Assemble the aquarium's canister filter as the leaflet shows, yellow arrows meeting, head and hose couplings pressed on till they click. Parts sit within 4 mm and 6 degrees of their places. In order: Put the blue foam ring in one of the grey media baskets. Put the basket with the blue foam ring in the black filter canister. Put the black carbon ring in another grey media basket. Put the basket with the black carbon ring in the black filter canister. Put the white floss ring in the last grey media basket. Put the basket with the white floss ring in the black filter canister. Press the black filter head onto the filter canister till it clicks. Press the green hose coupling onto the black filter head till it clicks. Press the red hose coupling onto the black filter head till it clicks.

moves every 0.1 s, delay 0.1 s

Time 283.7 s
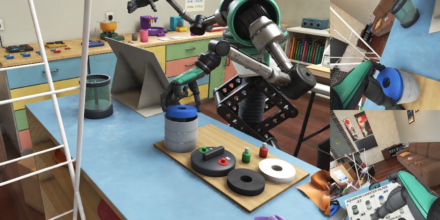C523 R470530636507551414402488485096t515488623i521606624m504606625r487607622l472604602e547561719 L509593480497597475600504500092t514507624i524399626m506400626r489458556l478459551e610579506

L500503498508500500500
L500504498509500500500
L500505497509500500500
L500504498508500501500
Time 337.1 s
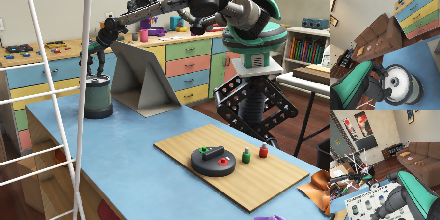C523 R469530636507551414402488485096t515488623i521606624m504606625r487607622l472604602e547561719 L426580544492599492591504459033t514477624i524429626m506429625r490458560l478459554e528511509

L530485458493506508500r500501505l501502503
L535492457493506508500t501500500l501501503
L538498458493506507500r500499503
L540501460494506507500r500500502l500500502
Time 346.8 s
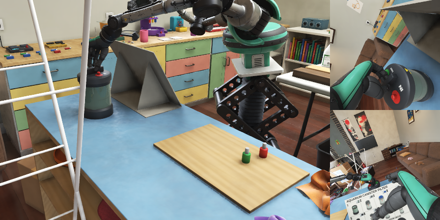C523 R470530636507551414402488485096t515488623i521606624m504606625r487607622l472604602e547561719 L425580551469593480560502420010t515466624i523441625m506441625r490458556l478458550e527512509

L501498500
L501498500
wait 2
L501499500t501481493i499510496m500509496
L501500500t500493498i500504499m500503499
Lt500501500i500499500m500499500
Lt500501500
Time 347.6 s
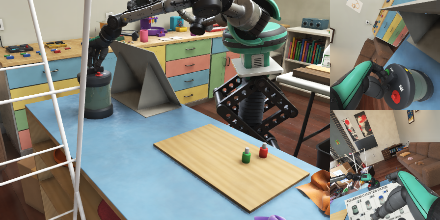C523 R469530636507551414402488485096t515488623i521606624m504606625r487607622l472604602e547561719 L425579551470593480560502420011t515466624i523440625m506441625r490458556l478458550e527512509

Lt500502500i499498500m500498500
L500498499t500502500i500498500m500498500
L497485491499499501500t500506500i500494500m500494500r500501502l500501501
L495471481499496502500m500494500r500503503l501503503
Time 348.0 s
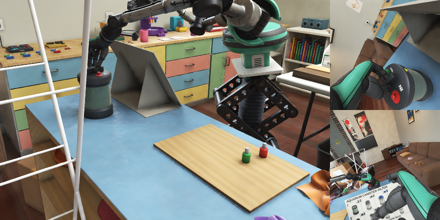C523 R470530636507551414402488485096t515488623i521606624m504606625r487607622l472604602e547561719 L426579550470593480559501420017t515469624i523437625m506437626r490458556l478458550e528512509

L506471467499494503500i500496500r500501506l500501504
L522481456498493503500r500501504l500501503
L534491453498492503500l501501505
L539496455499492503500r500499504l501501504
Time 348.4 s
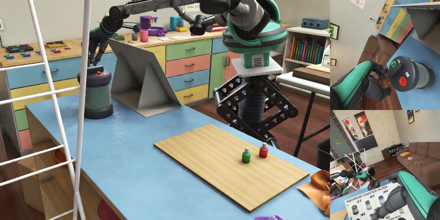C523 R469530636507551414402488485096t515488623i521606624m504606625r487607622l472604602e547561719 L430569536468591475566503425027t515474624i523432625m506432626r490460561l478460555e540509499

L542500458499492502500r500500504l501500504
L544503460498492502500l500500502
L542504464498492502500r500500502
L540505467499493501500
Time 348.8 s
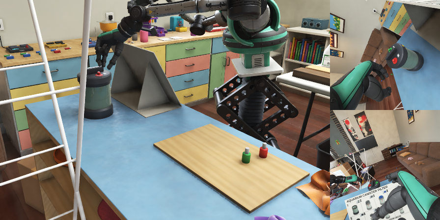C523 R470530636507551414402488485096t515488623i521606624m504606625r487607622l472604602e547561719 L445569520467590470573504432027t515474624i523432625m506432626r490460565l479461559e555515489

L540506468500493501500e540586489
L542508467500492501500e539591502
L546509463499491501500e539576512
L547509463499491500500e538561518
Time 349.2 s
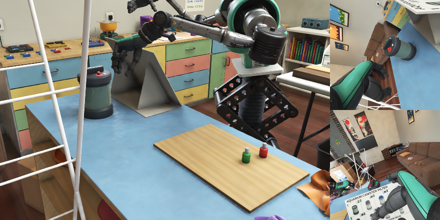C523 R470530636507551414402488485096t515488623i521606624m504606625r487607622l472604602e547560719 L463572504467589467580508441027t515474624i523432625m506432626r490459566l479461559e578555485

L548510463499491499500e538547520
L548510465500492499500e538535521
L548511465500492499500
L549511466500492499500
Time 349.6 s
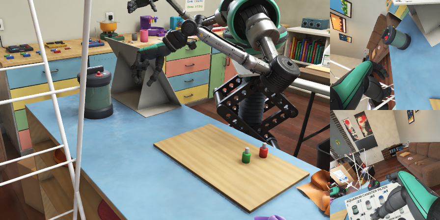C523 R470530636507551414402488485096t515488623i521606624m504606625r487607622l472604602e547561719 L483576490470588464586509450027t515474624i523432625m506432626r490459566l479461559e593572494

L549512467500491498500
L549513469501491498500
L549513469501492497500
L550513469501492497500
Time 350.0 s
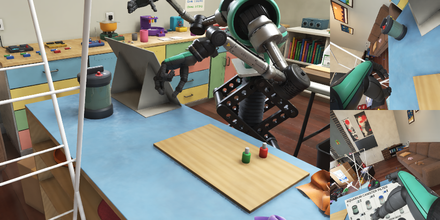C523 R470530636507551414402488485096t515488623i521606624m504606625r487607622l472604602e547561719 L503581476476589462592508461027t515474624i523432625m506432626r490459566l479461559e607580504

L550515470502492497500
L550516472502491497500
L551518475502492496500
L551519477502492496500
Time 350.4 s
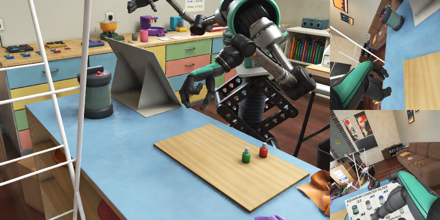C523 R470530636507551414402488485096t515488623i521606624m504606625r487607622l472604602e547561719 L523587464483591461596506472027t515474624i523432625m506432626r490459566l479461559e616583514

L551522480501492496500
L550524484501492496500
L543524491501493497500
L532520499501494497500
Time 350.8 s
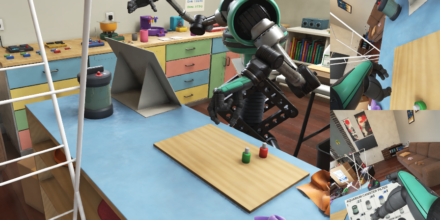C523 R470530636507551414402488485096t515488623i521606624m504606625r487607622l472604602e547561719 L544596457492592462599502483027t515474624i523432625m506432626r490459566l479461559e624584525

L519513502501496498500
L508506502
hold
hold
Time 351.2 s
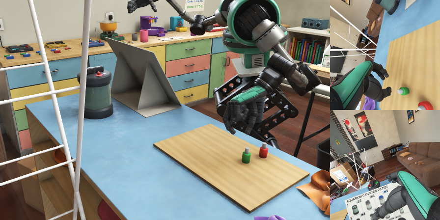C523 R470530636507551414402488485096t515488623i521606624m504606625r487607622l472604602e547561719 L551601457495593463599500488027t515474624i523432625m506432626r490459566l479461559e626584529

L502501499t500501501i501499500m500499500
L510511494t500507501i501494500m500493500
L518522488t500508500i500492500m500492500
L516528490
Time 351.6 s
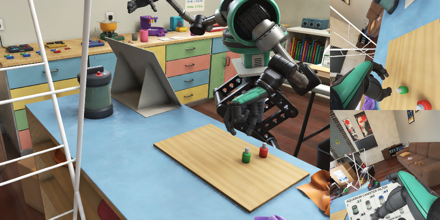C523 R470530636507551414402488485096t515488623i521606624m504606625r487607622l472604602e547561719 L554604456495593463599500487035t514478625i524428626m506428626r490459566l479461559e627585531

L509527495
L503523499
L500519500
L500516501
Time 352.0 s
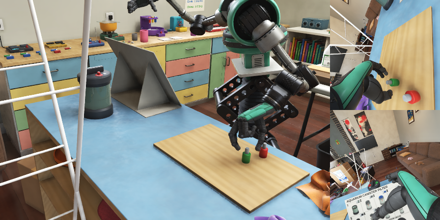C523 R470530636507551414402488485096t515488623i521606624m504606625r487607622l472604602e547561719 L557614453495593463599500487043t514482624i523424626m506424626r490459566l479461559e627586533

L500513501
L500508501
L500503500
hold
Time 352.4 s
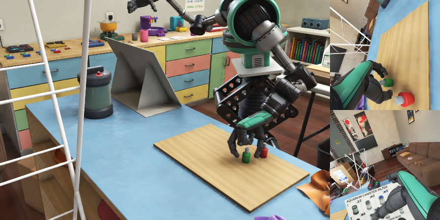C523 R470530636507551414402488485096t515488623i521606624m504606625r487607622l472604602e547561719 L557619454495593463599500487044t514482624i523424626m506424626r490459566l479461559e626588535

hold
L500500499t501497500i500503500m500503500
Lt501495500i500505500m500506500
L501500499i500505500
Lt500496500i500505500m500506500
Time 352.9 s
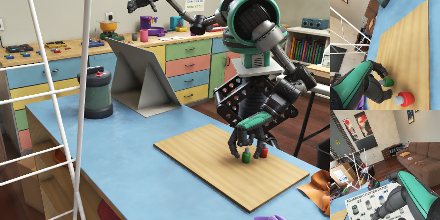C523 R470530636507551414402488485096t515488623i521606624m504606625r487607622l472604602e547561719 L557620453495593463599500487036t515479624i523427626m506428626r490459566l479461559e626588535

Lt500497500i500505500m500506500
Lt500497500i500505500m500506500
Lt500497500i500506500m500506500
Lt500496500i500506500m500506500
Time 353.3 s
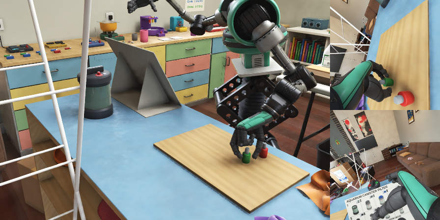C523 R470530636507551414402488485096t515488623i521606624m504606625r487607622l472604602e547561719 L557620453495593463599500487026t515475624i523433626m506435626r490459566l479461559e626587535

Li500506500m500506500
Lt500496500i500506499m500506499
Lt500496499i500503499m500503498
L498497500t501487497i499505498m500505497r500500498l500499498
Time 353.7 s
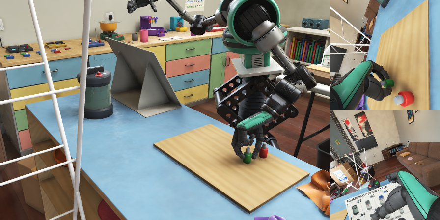C523 R470530636507551414402488485096t515488623i521606624m504606625r487607622l472604602e547561719 L557620453495593463599500487019t515474625i524439626m506440626r490459566l479461559e626587535

L490485501t502478493i498508497m500508496r500500497l501500497
L480472504t502477492i498510496m500509495l501499497
L468466511500499500500t502477492i498512496m499511495r500500497l501499497
L460468518500498500500t501478493r500500497
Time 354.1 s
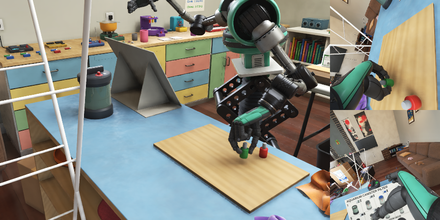C523 R470530636507551414402488485096t515488623i521606624m504606625r487607622l472604602e547561719 L552612455496593463599500488017t516471624i523438625m506440625r490459563l479460556e625587530

L455471523500498500500l500500498
L453473526500498500500r500500497l500500498
L453475528500498500500
L453476529500497500500r499499497l500499498
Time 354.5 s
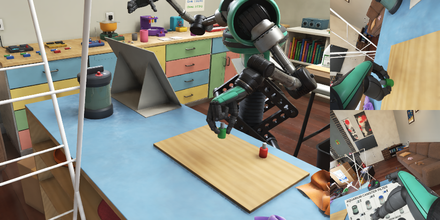C523 R470530636507551414402488485096t515488623i521606624m504606625r487607622l472604602e547561719 L533600464497593463600499491017t515471624i523439625m505441625r491459560l479460554e619587522

L453478530501497501500
L453479531501497501500
L453480532501497501500r500499498l500499499
L453479533500496500500
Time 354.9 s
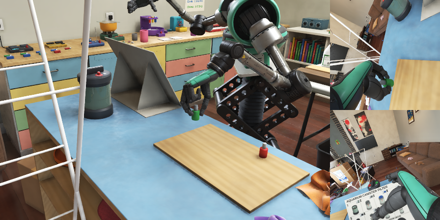C523 R470530636507551414402488485096t515488623i521606624m504606625r487607622l472604602e547561719 L514592477499593463600500495017t515471624i523439625m505441625r490459557l479459552e607586511

L453480533500496500500
L453482533500496501500
L453483534501496501500
L454483535501495501500
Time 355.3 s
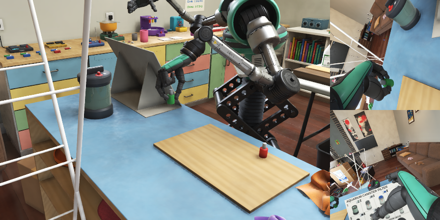C523 R470530636507551414402488485096t515488623i521606624m504606625r487607622l472604602e547561719 L497585489501593463600500501017t515471624i523439625m505441625r490458556l478458551e593581501

L454483535501495501500
L454484535501495501500
L458486532501496501500e448465490
L462488527501496501500e451482503
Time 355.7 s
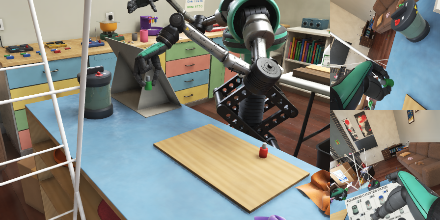C523 R470530636507551414402488485096t515488623i521606624m504606625r487607622l472604602e547560719 L476577505504593463600500509016t515471624i523439625m505441625r490458556l478458551e566564490

L463488528501496501500e447503519
L459487533502495501500
L455486537502495501500m500510496r500499499
L453486538501495501500
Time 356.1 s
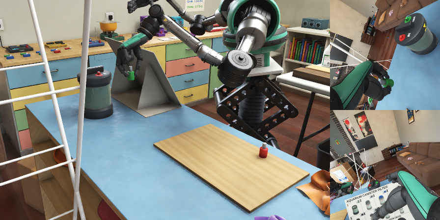C523 R470530636507551414402488485096t515488623i521606624m504606625r487607622l472604602e547561719 L462573515506593465599500516016t515471624i523439625m505441625r490458556l478458551e549565497

L453487539500495501500
L454489540500494501500
L455490541500494501500
L456492541501494501500
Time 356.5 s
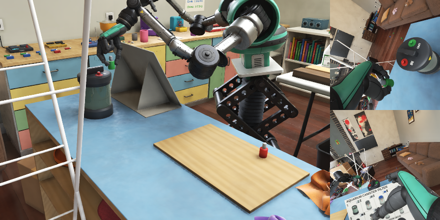C523 R470530636507551414402488485096t515488623i521606624m504606625r487607622l472604602e547561719 L441567533509594466597499526016t515471624i523439625m505441625r490457556l478458551e522561520

L457495542501494501500
L457500543501494501500
L464506540500494501500
L479513532500495501500
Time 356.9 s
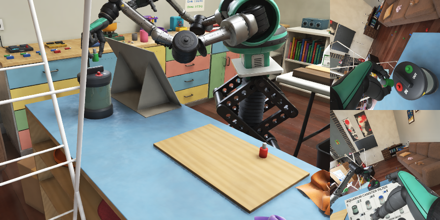C523 R470530636507551414402488485096t515488623i521606624m504606625r487607622l472604602e547561719 L426565548512594468594499534016t515471624i523439625m505441625r490457556l478458551e512554537

L491514521
L498510509501499501500
hold
hold
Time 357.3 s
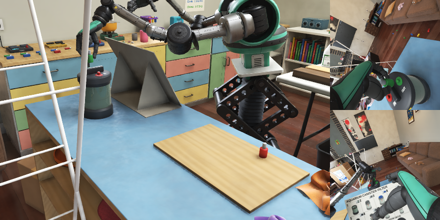C523 R470530636507551414402488485096t515488623i521606624m504606625r487607622l472604602e547561719 L420570557514594469592500539016t515471624i523439625m505441625r490457556l478458551e509550547

L500500501
L499503502
L496509503
L495513503501500501500
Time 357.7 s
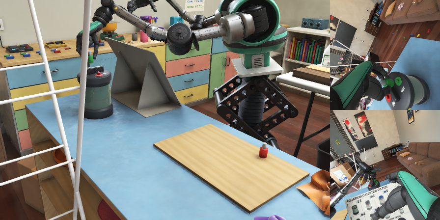C523 R470530636507551414402488485096t515488623i521606624m504606625r487607622l472604602e547561719 L420571558513594469592500539016t515471624i523439625m505441625r490457556l478458551e509551548

L497513502
L500511500
L501510500
L500509500
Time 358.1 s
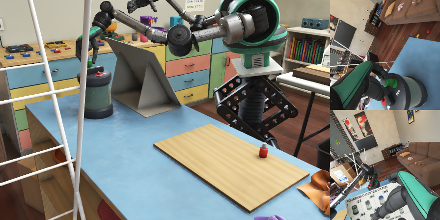C523 R470530636507551414402488485096t515488623i521606624m504606625r487607622l472604602e547561719 L418576559513594470592500539016t515471624i523439625m505441625r490457556l478458551e510553548

L501509500
L501510499
L501512499500500499500
L501513499
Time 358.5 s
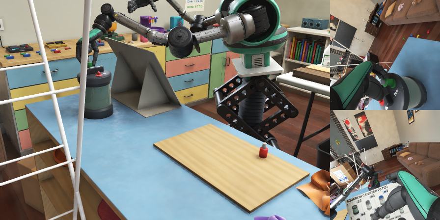C523 R470530636507551414402488485096t515488623i521606624m504606625r487607622l472604602e547561719 L418577558511595469592501539016t515471624i523439625m505441625r490457556l478458551e510554548

hold
hold
L501505500
L500502500
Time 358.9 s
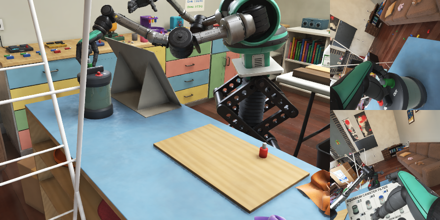C523 R470530636507551414402488485096t515488623i521606624m504606625r487607622l472604602e547561719 L418578558512594469592501539016t514471624i523439625m505440625r490457556l478458551e510554548

L500499500
L501497501
L501497501
hold
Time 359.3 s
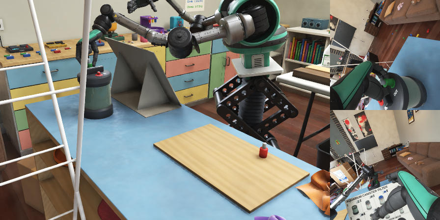C523 R469530636507551414402488485096t515488623i521606624m504606625r487607622l472604602e547561719 L418578558513594469592500539016t515471624i523439625m505440626r490457556l478458551e510554548

hold
L500498501t501484495i499510497m500508497
L500499501t500494499i500503499m500503499
Lt500501500i500499500m500499500
Lt500501500i499498500m500499500
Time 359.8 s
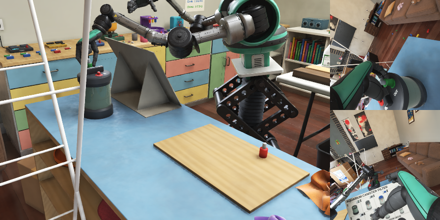C523 R470530636507551414402488485096t515488623i521606624m504606625r487607622l472604602e547561719 L418578558512594470592500539019t515472624i524438626m505439626r490457556l478458551e510554548

Lt500502500i499498500m500498500
L501497500t500502500i500498500m500498500
L501481500t500505500i500494500m500493499r500501501l500501501
L501466496t500507500i500492500m500488499r500501502l500500503
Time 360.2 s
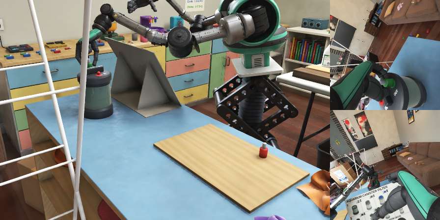C523 R469530636507551414402488485096t515488623i521606624m504606625r487607622l472604602e547561719 L418575558513594469592500539025t514475624i523434626m505435626r490457556l478458551e510553548

L504467479t500504500m501491499r500501505l500502505
L508481460500499499500m501496500r500501504l500501503e505497471
L515494448500498499500r500501506l501502505
L522501447500497500500r500501505l501501503
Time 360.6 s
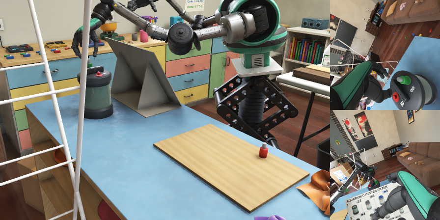C523 R470530636507551414402488485096t515488623i521606624m504606625r487607622l472604602e547561719 L421566548513594469592500539037t514479624i523428626m506427625r490459561l478460555e510550543

L529506450500496500500r500501505l501501503
L533507454500496499500r500500502
L537509457500496499500r500500501l500500501
L540511459500495499500
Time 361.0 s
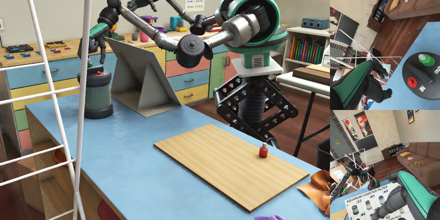C523 R470530636507551414402488485096t515488623i521606624m504606625r487607622l472604602e547561719 L434569526514594470590500544037t514479624i523428626m506427625r490460566l479461559e521559521

L542512461500495499500
L543513462500495499500e537510463
L544514464500494499500e540507464
L545515465500493499500
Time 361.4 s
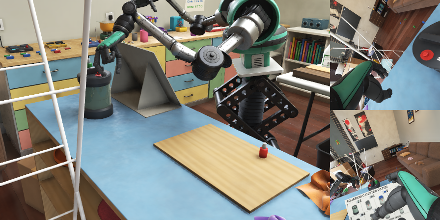C523 R470530636507551414402488485096t515488623i521606624m504606625r487607622l472604602e547560719 L452574510517594471586500551037t514479624i523428626m506427625r490460566l479461559e536564505

L546516467500493499500
L547516469500494499500
L547516471500493499500
L546515473500493499500
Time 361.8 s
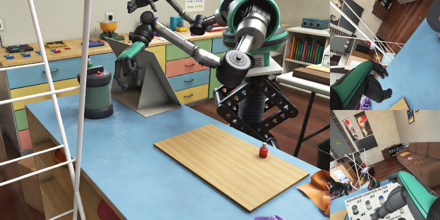C523 R470530636507551414402488485096t515488623i521606624m504606625r487607622l472604602e547561719 L471581497519594472581501558037t514479624i523428626m506427625r490460566l479461559e556564493

L547515474500493498500e547501487
L548515475500493498500e547514497
L550516475500492499500
L552516474500492499500
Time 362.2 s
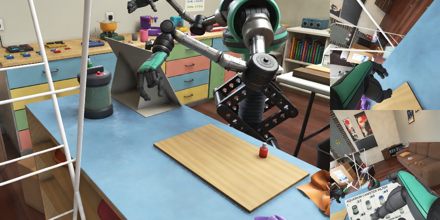C523 R470530636507551414402488485096t515488623i521606624m504606625r487607622l472604602e547561719 L491587487522594474576500565037t514479624i523428626m506427625r490460566l479461559e576568490

L553516474500491499500
L553515475499491499500
L554514476499491498500
L554513477499490498500e545512523
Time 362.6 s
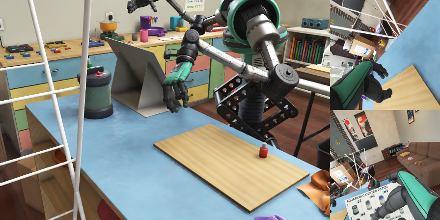C523 R470530636507551414402488485096t515488623i521606624m504606625r487607622l472604602e547561719 L509592478525594476569500572037t514479624i523428626m506427625r490460566l479461559e591576496

L554513478499490498500e544509524
L554513479500490499500e543507527
L555512480500490499500e541505530
L555510481499491499500
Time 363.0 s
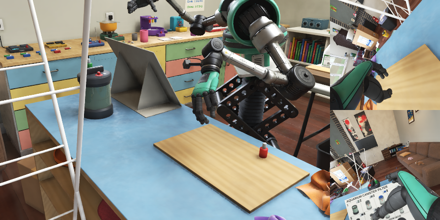C523 R470530636507551414402488485096t515488623i521606624m504606625r487607622l472604602e547561719 L534597468529593480557500582037t514479624i523428626m506427625r490460566l479461559e613581509

L556509482499491499500
L556508483499490499500
L555506484500490499500
L554505485500490499500e525494529
